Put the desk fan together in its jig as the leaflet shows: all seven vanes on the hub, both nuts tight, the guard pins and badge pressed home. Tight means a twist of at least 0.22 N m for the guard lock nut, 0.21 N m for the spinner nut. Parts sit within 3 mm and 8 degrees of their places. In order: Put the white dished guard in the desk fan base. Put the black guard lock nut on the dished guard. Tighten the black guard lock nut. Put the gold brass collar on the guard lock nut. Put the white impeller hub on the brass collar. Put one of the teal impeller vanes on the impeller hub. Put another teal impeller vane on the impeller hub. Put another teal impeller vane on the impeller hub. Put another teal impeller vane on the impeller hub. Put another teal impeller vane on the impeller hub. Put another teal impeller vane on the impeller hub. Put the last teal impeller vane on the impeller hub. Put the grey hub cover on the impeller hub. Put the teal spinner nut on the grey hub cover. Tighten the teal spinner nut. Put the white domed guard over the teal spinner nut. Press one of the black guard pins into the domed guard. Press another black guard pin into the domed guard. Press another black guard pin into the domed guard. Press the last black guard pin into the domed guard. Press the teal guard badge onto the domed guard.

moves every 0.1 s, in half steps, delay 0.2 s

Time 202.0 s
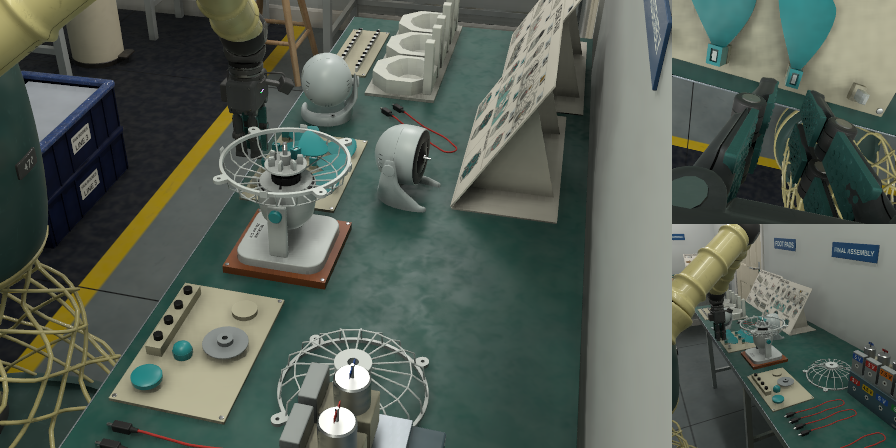C534 R458697602500600500474500403022e441564509

R503504500
R503508500
R503512500
R501514499
R501514499
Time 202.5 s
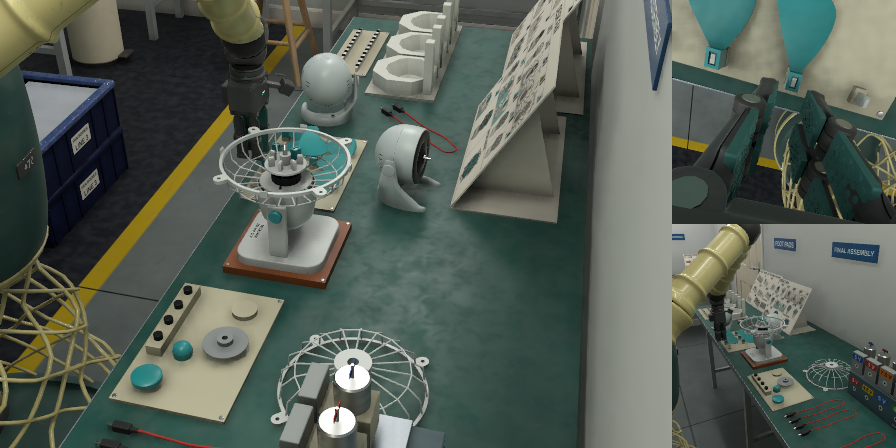C534 R459698602500600500474500403022e441565509

R501512499
R501510501
R501508501
hold
R500502500
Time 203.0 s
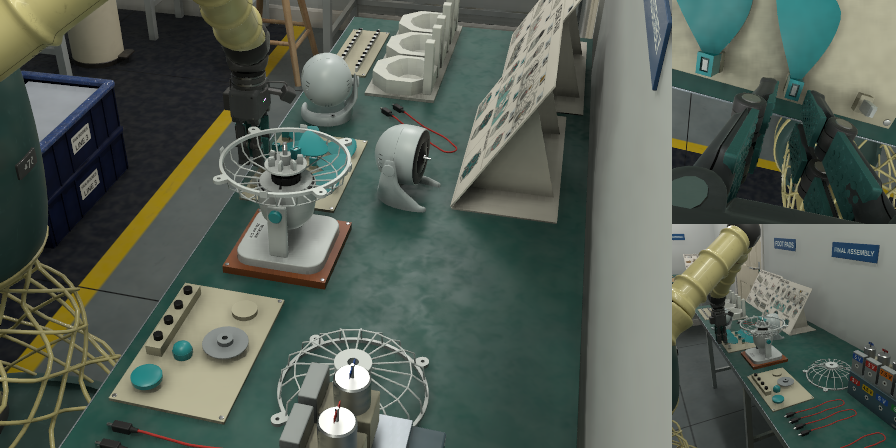C534 R459701601500600500474500403022e442567510

hold
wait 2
R500500500500500500491
R499500499
hold
hold
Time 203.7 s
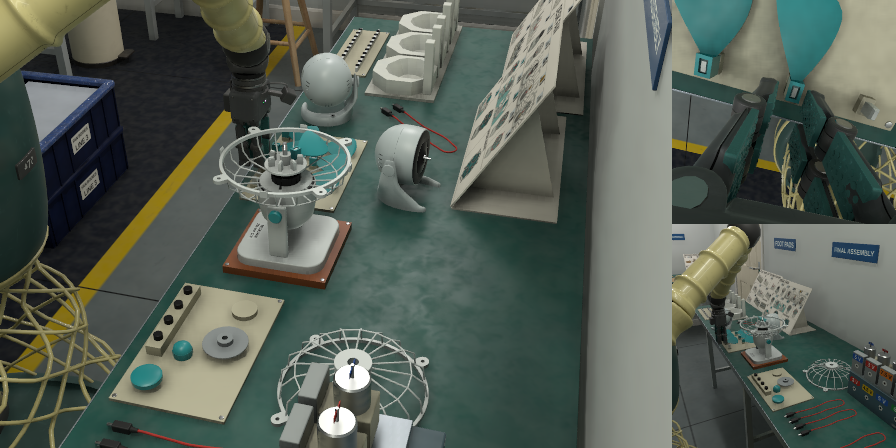C534 R459702601500600500474500403022e442567511

R500500500500500500495
hold
R500500500500500500495
R500500500500500500495
R500500500500500500495
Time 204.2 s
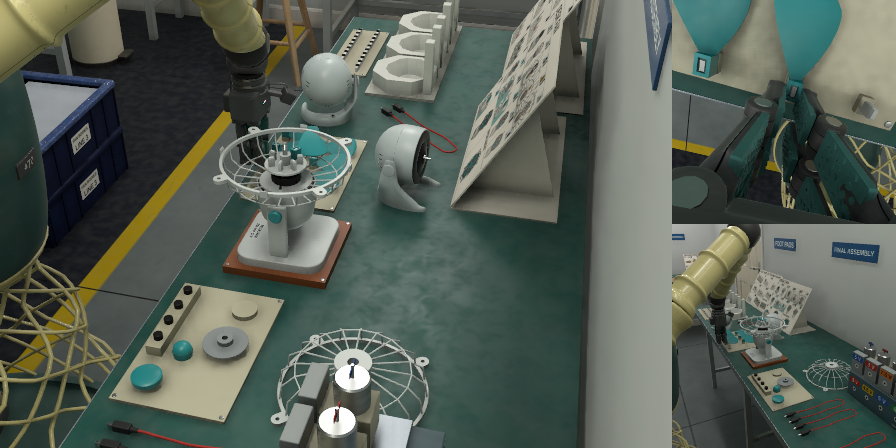C534 R459702601500600500474500403010e442567510

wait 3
R500498500
R501496499
R500494497
R499490499
R500486500
R500486500
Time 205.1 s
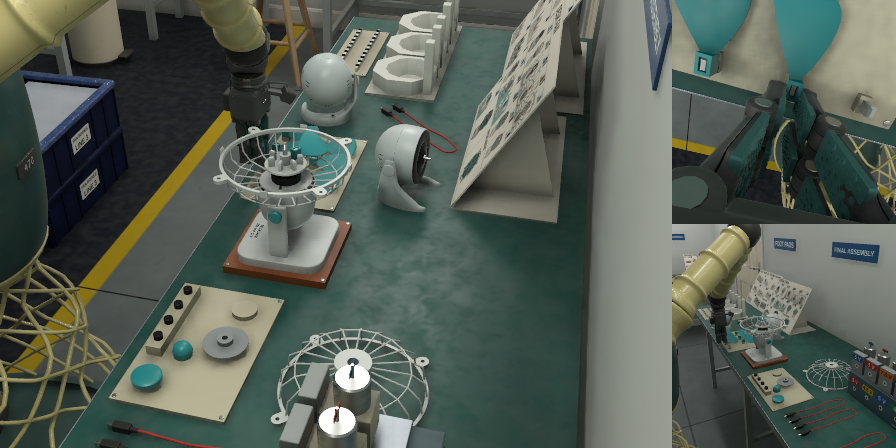C534 R459701601500600500474500403010e442567510

R499488499
R499488499
R499488499
R500488500
R500490500
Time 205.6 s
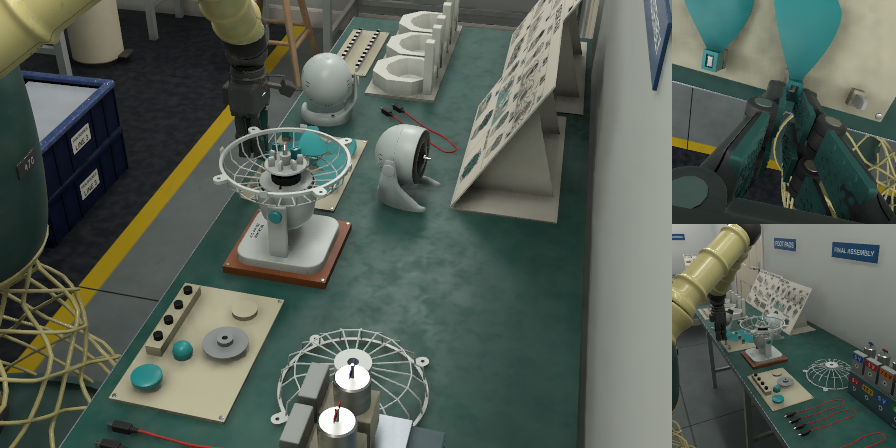C534 R459697601501600500474500403010e441565508

R500494500
hold
hold
R499490501
R499478501
R500464500
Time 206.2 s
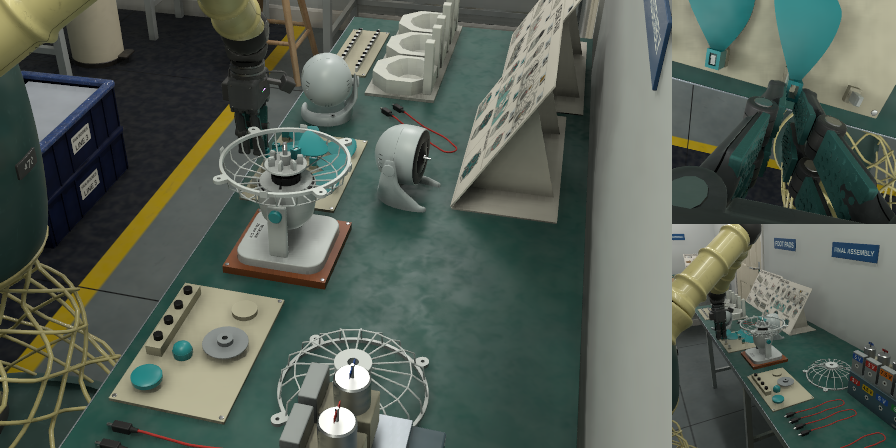C534 R459695601500600500474500403010e441564507

R500452497
R502438493
R502428487
R502418482e479462459
R504410478e475460455
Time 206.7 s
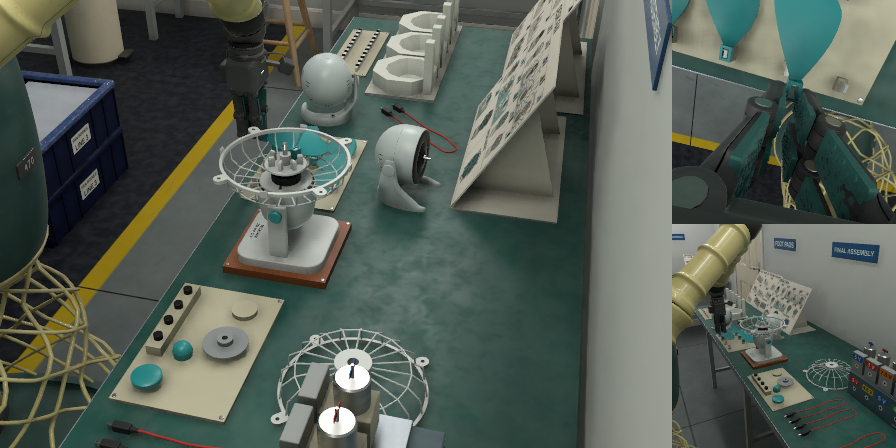C534 R459682600501600500474500403010e437557501

R507410478e477466454
R508416476e478474455
R513432461499496501500e484478447
R517448441499494501500
R522464423500492500500
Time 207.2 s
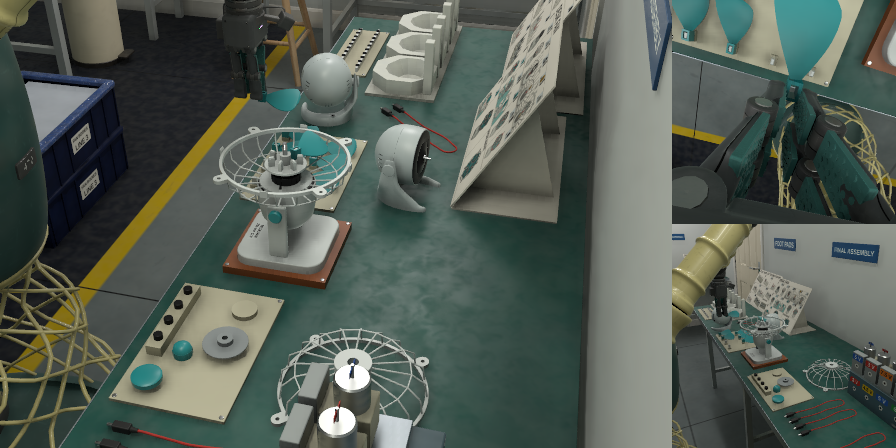C534 R461659593501600500474500403010e431548487

R530474414500490500500
R528478412499490501500
R528478415499490501500
R525486415499490501500
R524494413500492500500
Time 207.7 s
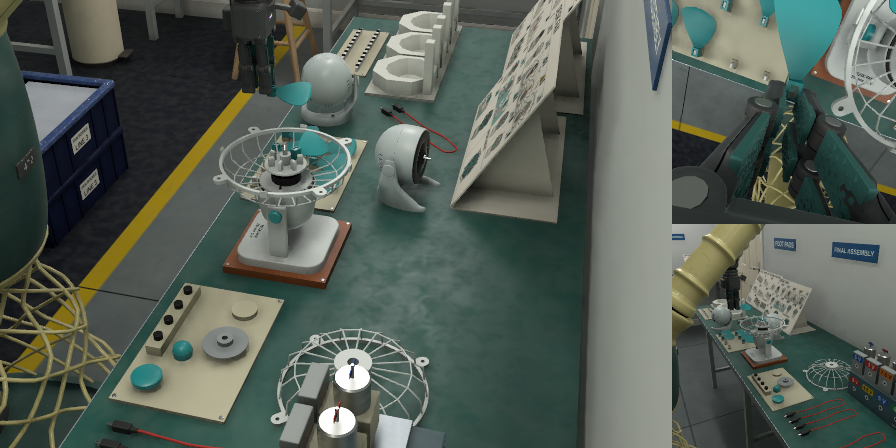C534 R467651574500600500482500402010e429547469

R528502412499492499500
R531504412497492500500
R532506419499492501500
R529508431500492500500
R519512447
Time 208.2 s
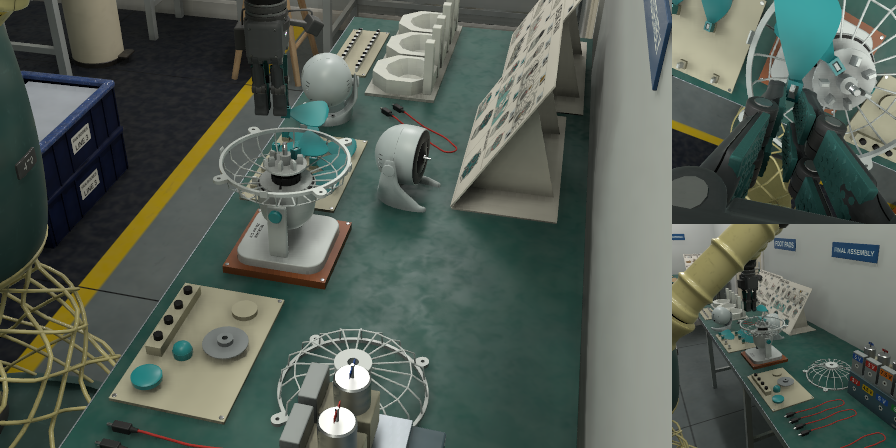C534 R475649547500600500491500400010e426552443

R509516465499496499500
R505520485
R503520497
R503512503
R500504503
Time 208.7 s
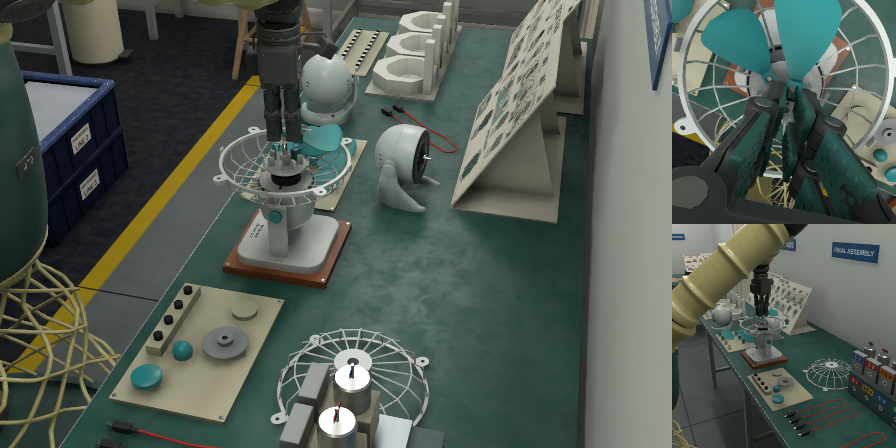C534 R479654537500600500495500400010e426555437

hold
hold
hold
R500500500
R501502499
R501506499
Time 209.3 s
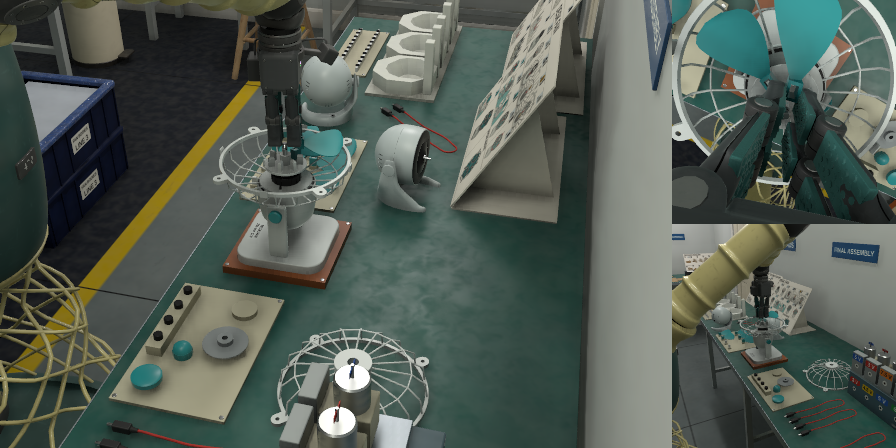C534 R479655537501600500495500400010e426555437

R500508500
R497508500
R499506499
R500504500
R501504501
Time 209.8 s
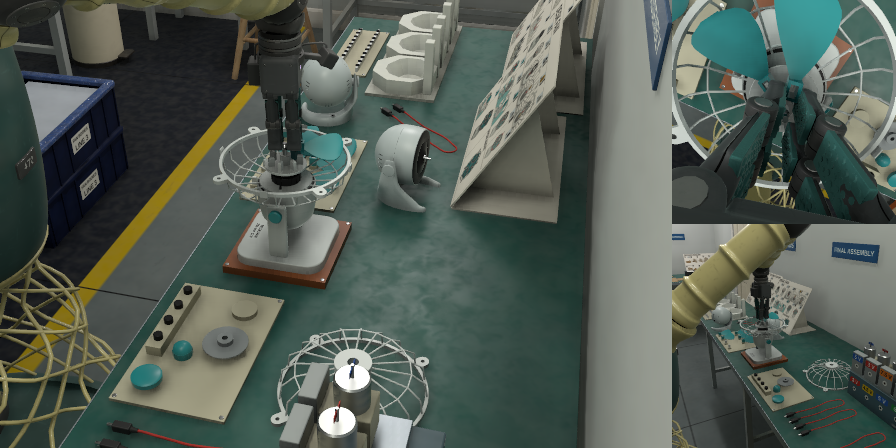C534 R479657536501600500495500400010e427556437

hold
hold
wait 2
R499500499
R499502499
hold
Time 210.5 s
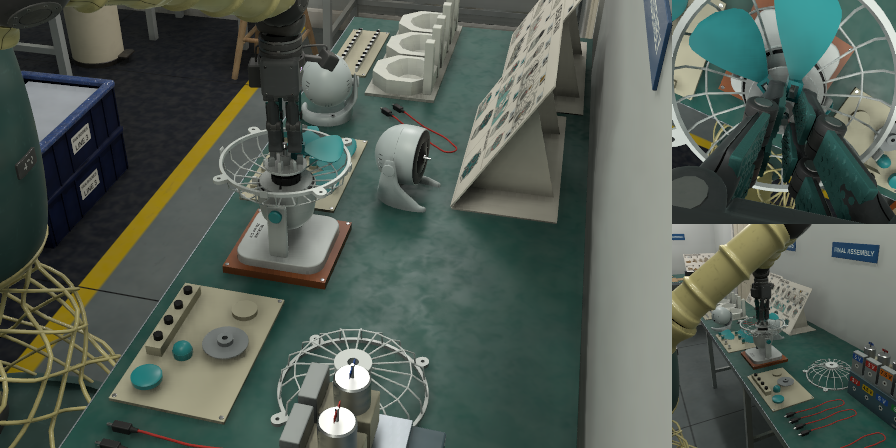C534 R479657536501600500495500400010e427556437

R499502501
R499504501
R500504500
R500504500
R499504501
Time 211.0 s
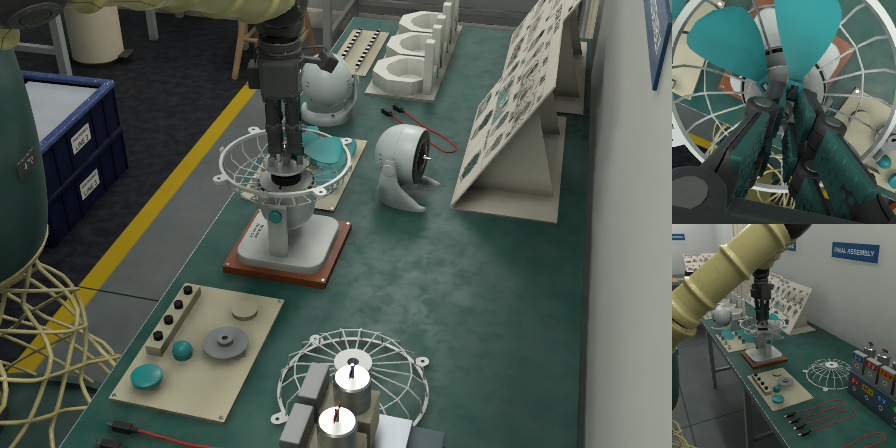C534 R479658536501600500495500400010e427556437

R499504501
hold
R500504500
R500504500
hold
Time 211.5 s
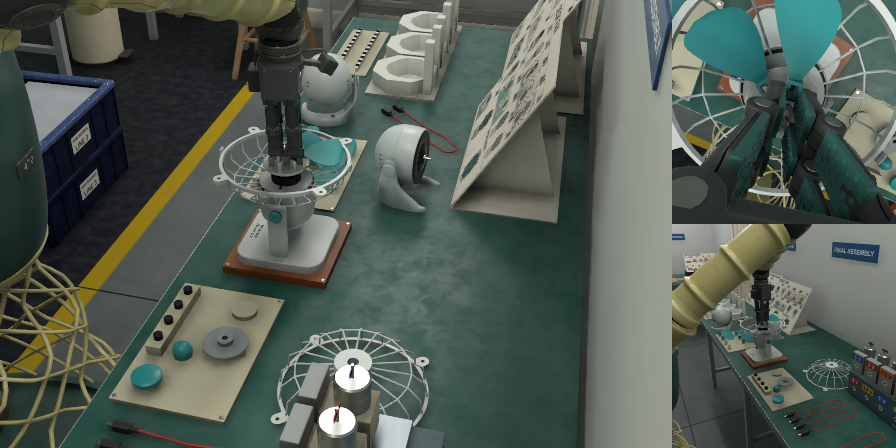C534 R479659536501600500495500400010e428557437

hold
hold
R500500500500480500500
R500500500500460500500
R501500499499454501500
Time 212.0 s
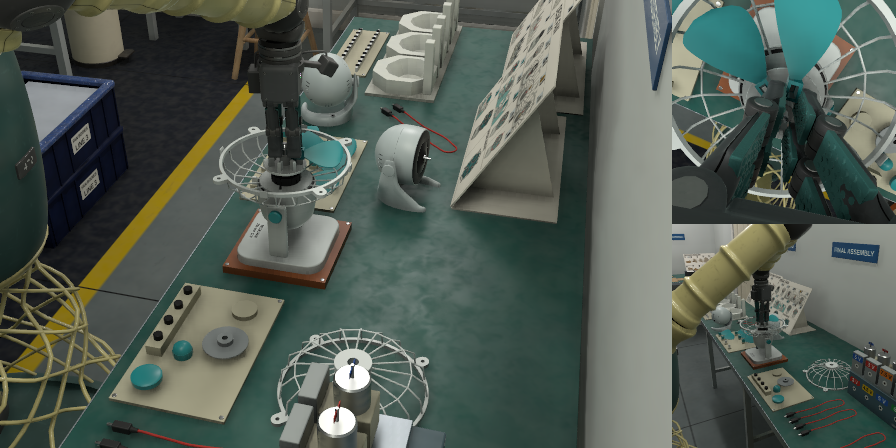C534 R479659536501600500497500400010e428558436

R500500500499454501500
R500500503500452500500
R500500500500452500500
R500500500500454500500
R500500500500454500500
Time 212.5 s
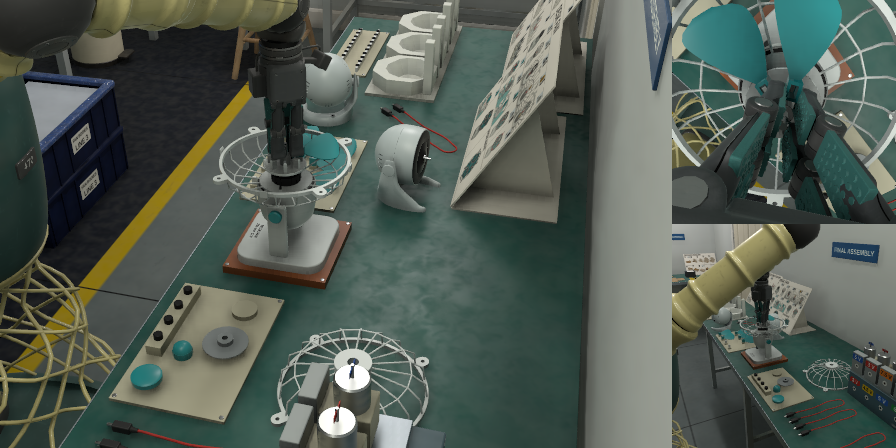C534 R479659536500600500541500409010e431564433

R499500501500452500500
R500502500500456500500
R500500500500474500500
R500500500
hold
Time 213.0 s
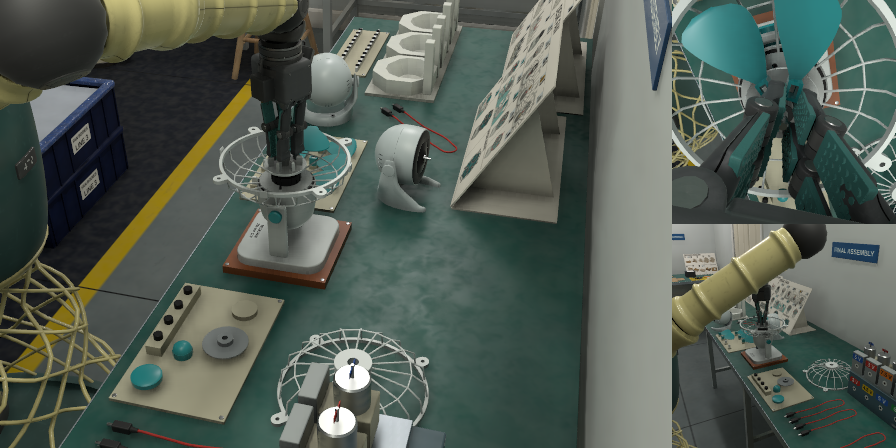C534 R479660536500600500575500434010e434569430

hold
R500500500500500500514
R500500500500500500509
hold
hold
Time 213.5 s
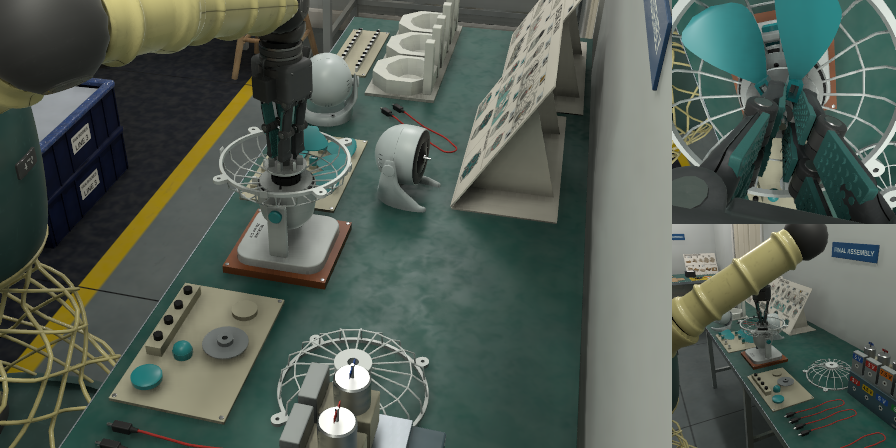C534 R479660536500600500576500435021e434569430

hold
hold
R499494501
R497490503
R499488501500500500503
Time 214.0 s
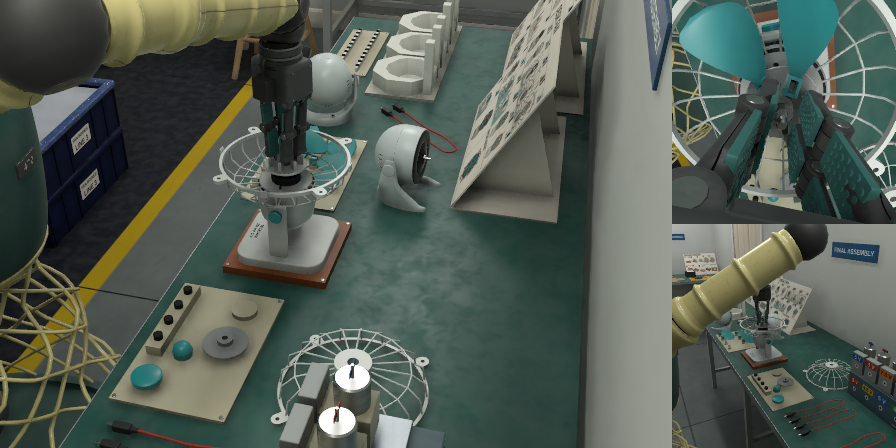C534 R479660536500600500576500435019e434569430

R501490501
R501494501500500500497
hold
R499500501500500500488
hold
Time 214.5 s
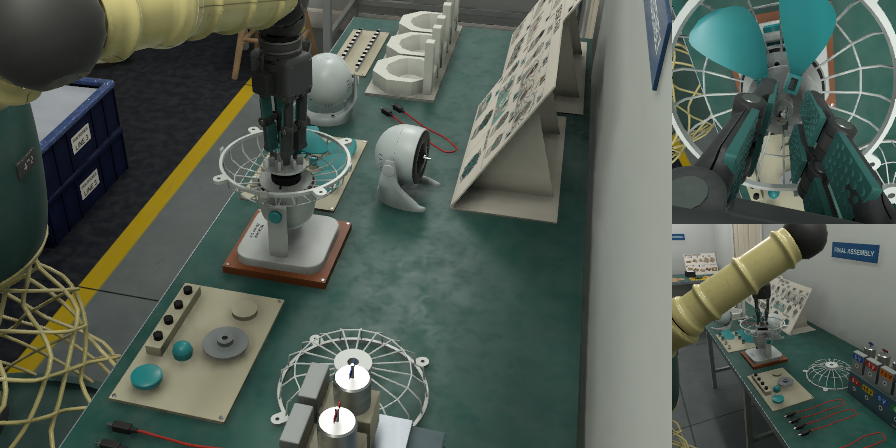C534 R479657536500600500576500435022e433569430

R500500500
hold
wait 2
R500500500500500500503
R500500500500500500503
R500498500500500500497
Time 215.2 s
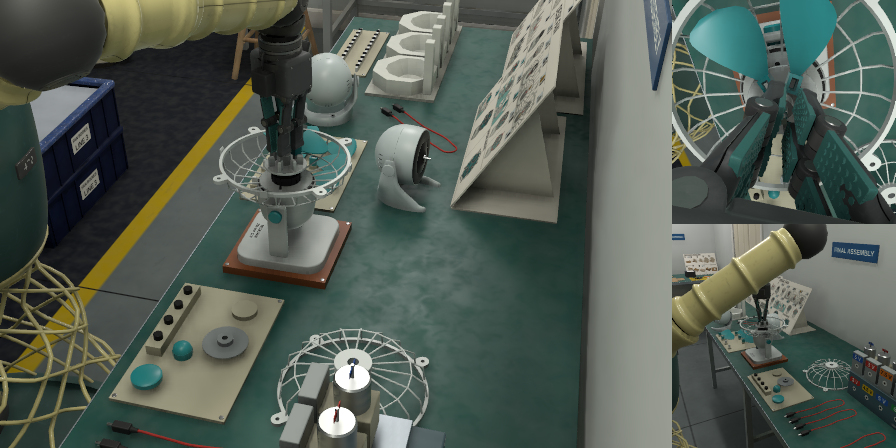C534 R479657536500600500576500435010e433569430

hold
R499500501
hold
hold
hold
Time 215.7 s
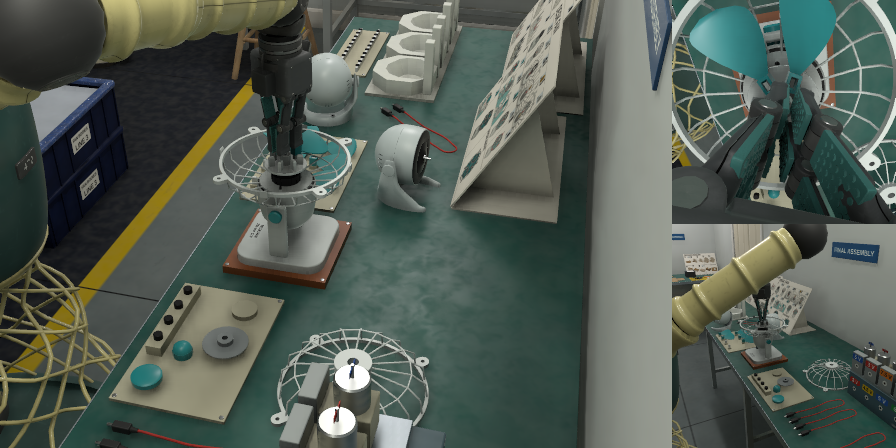C534 R479657536500600500576500435005e433568430

hold
R500504500
R500506500
R500506500
R500506500
R499506501
hold
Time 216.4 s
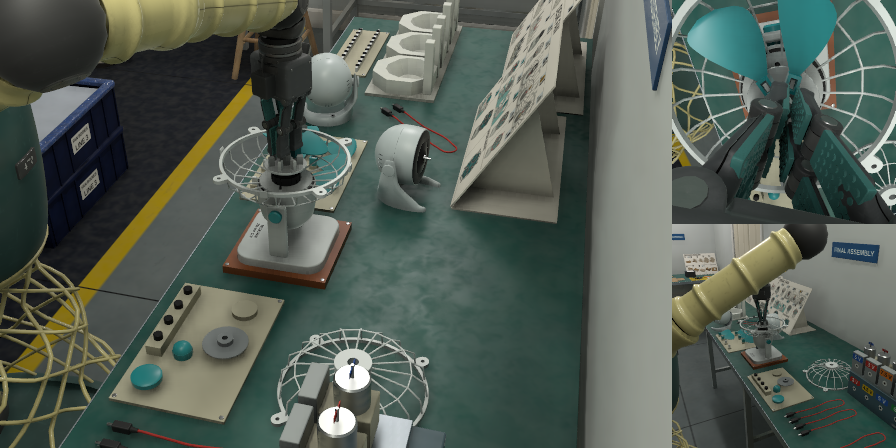C534 R479659536500600500576500435005e433569430

R499504499
R499504499
R499504499
R500504500
hold
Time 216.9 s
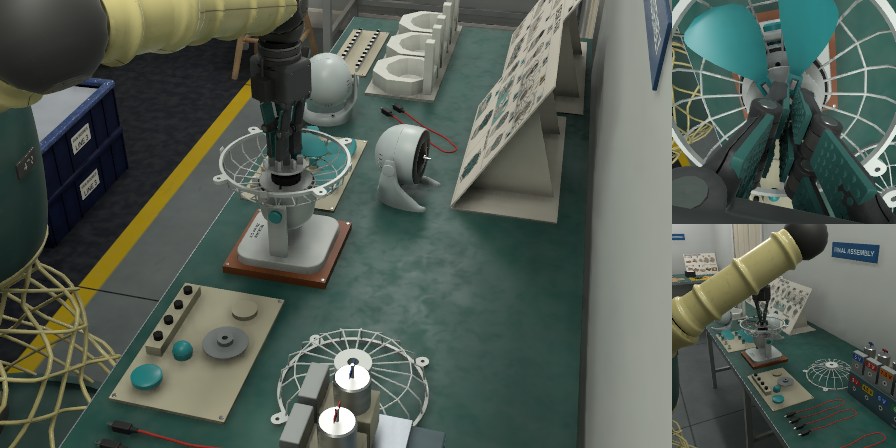C534 R479660536500600500576500435005e434569430

R501504501
R500506500
hold
R500500500
hold
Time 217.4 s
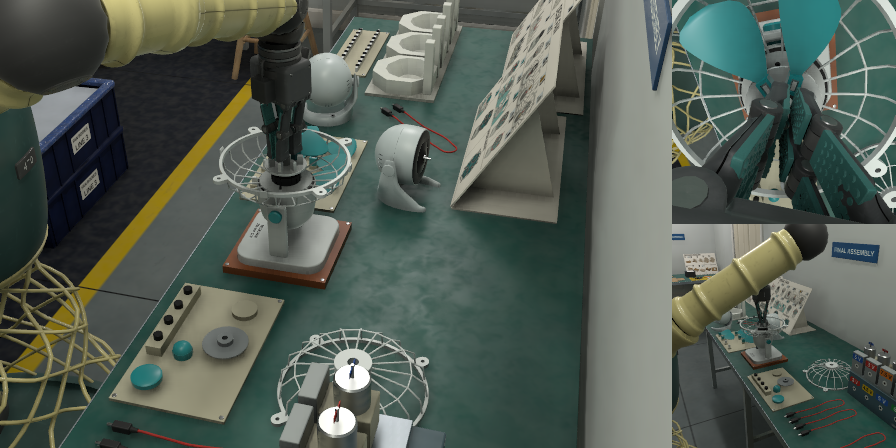C534 R479660536500600500576500435005e434569429

hold
hold
hold
hold
R501488501500500500503
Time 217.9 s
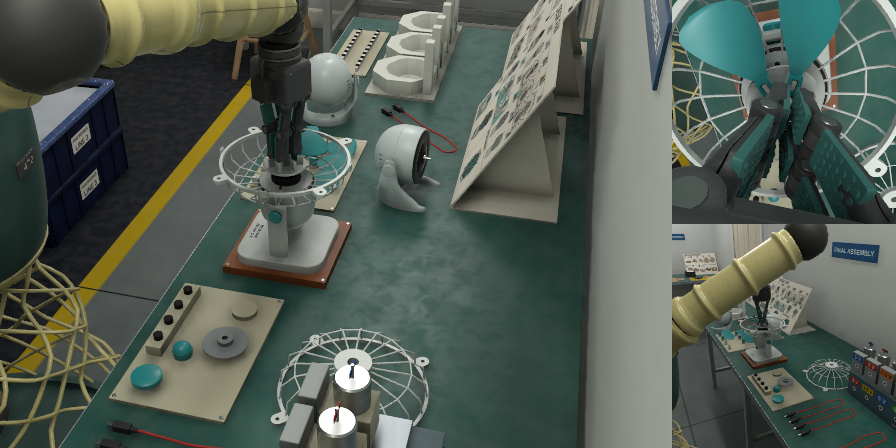C534 R479660536500600500576500435005e434569429

R501474501500500500506
R503460503
R501454510500504500503
R496462528500514500500
R489476550499522501500
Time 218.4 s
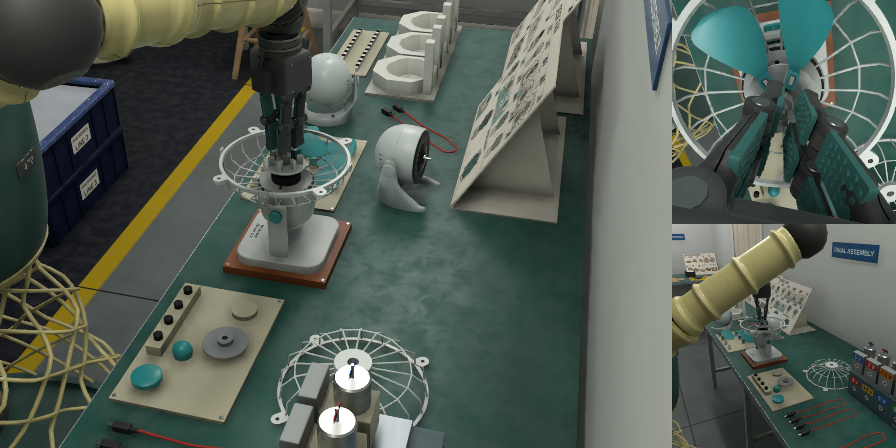C534 R479655536500600500576500435012e432568429

R484492566499528501500
R481502571500534500503
R479506575500536500500
R479506581500536500500
R479504581501536499500
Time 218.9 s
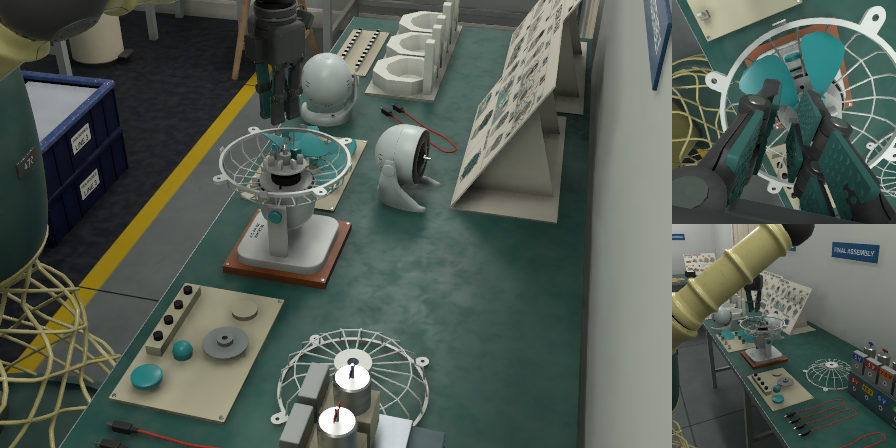C534 R476650550500600499559500419018e433560442

R478504577501536499500
R477506573500534500500
R479508575500534500504
R481510577501536499500
R481510574501536499500
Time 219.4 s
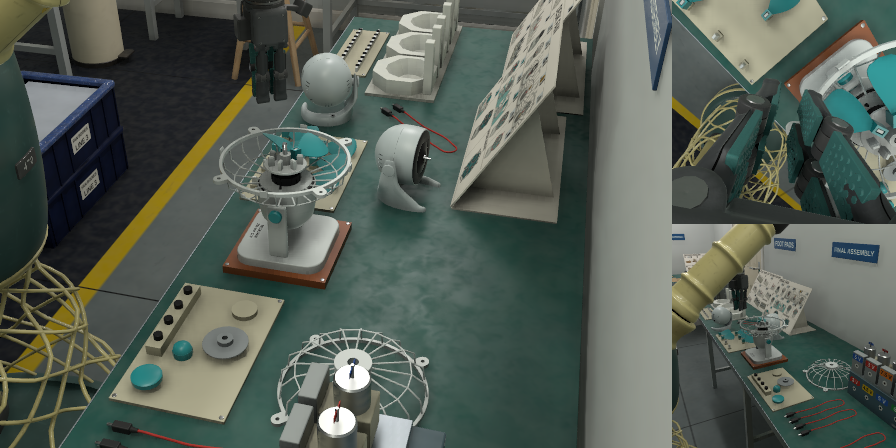C534 R470651571500600499528499404018e434554464

R485516573501532499500
R487528572501526501500
R490546572501522501500
R490558572501520499500
R490562572501518499500
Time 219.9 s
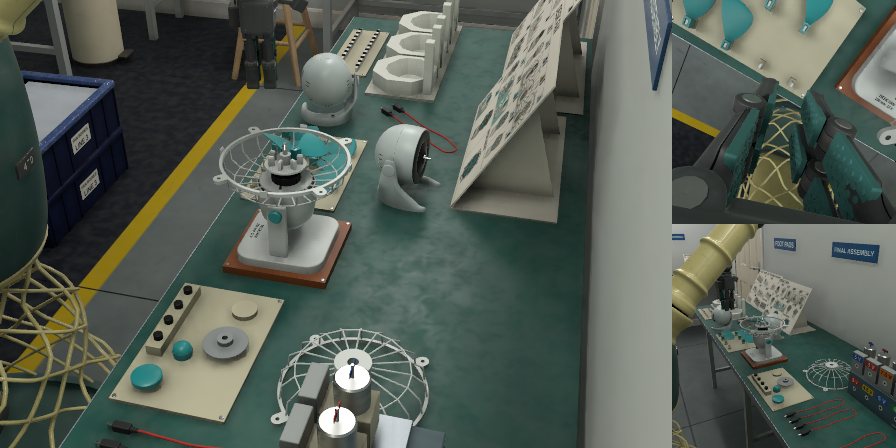C534 R466656592500600499498499400022e434551487

R493562569501518499500
R493566566501518499500e518542570
R493570561501516499500e528556558
R495574545501510499500e532562541
R499576525501506499500e539568522
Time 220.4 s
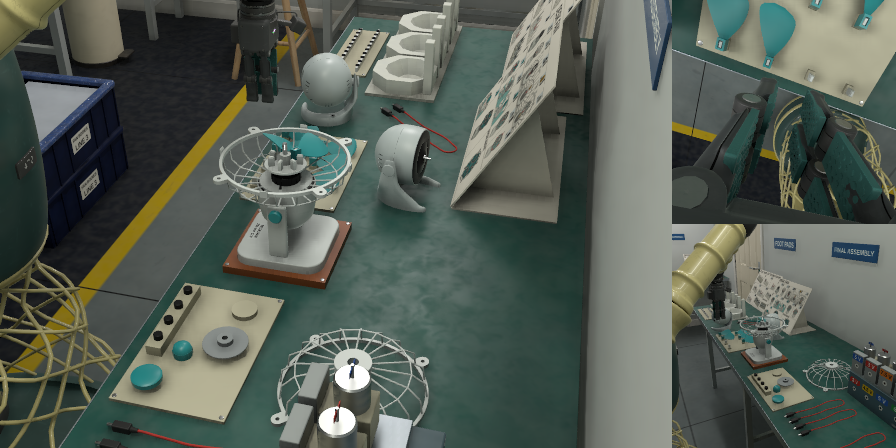C534 R464673611500600499479499402022e438559509

R501570510e534558510
R504562499e521538508
R500548494
R499534496
R500518497
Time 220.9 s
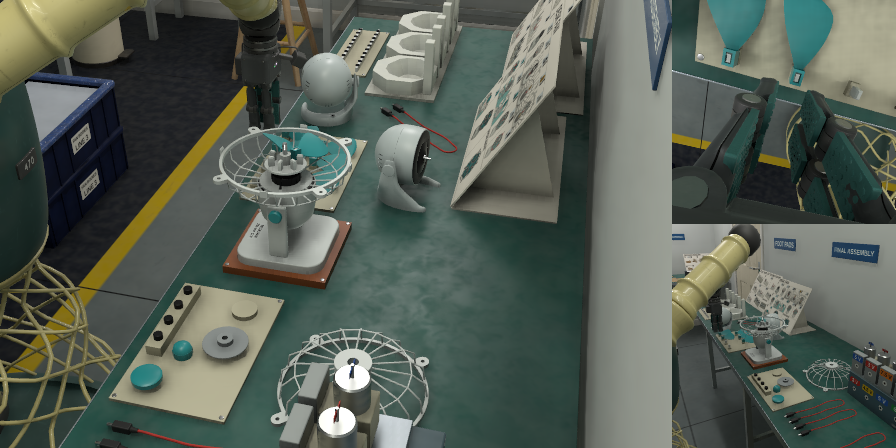C534 R463694618500600500473500404022e446576516

hold
hold
hold
hold
R499504499
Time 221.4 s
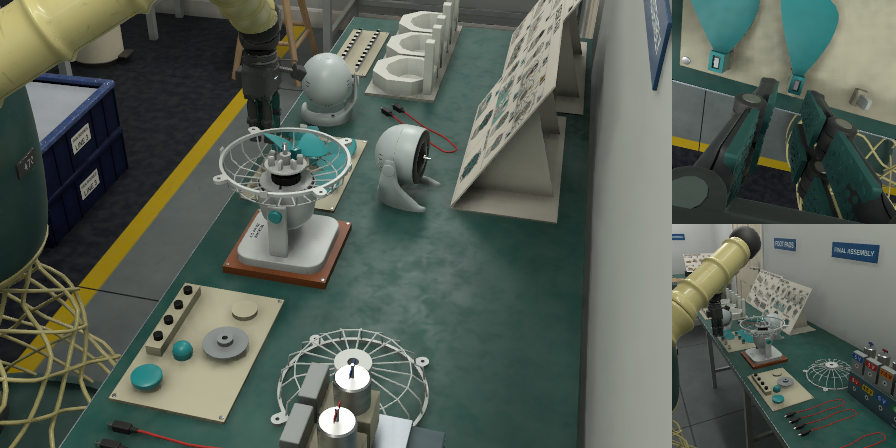C534 R463697618500600500474500404022e447577516

R497508497
R497514497e509512498
R499516496e515522492
R500516497e516526491
R499512499e513524491
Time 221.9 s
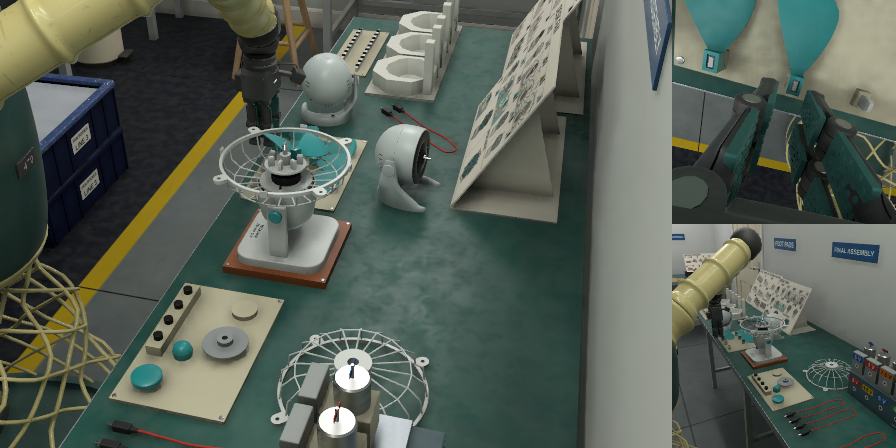C534 R463699617500600500473500404022e448578516

hold
hold
R500500500
hold
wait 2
R500500500500500500492
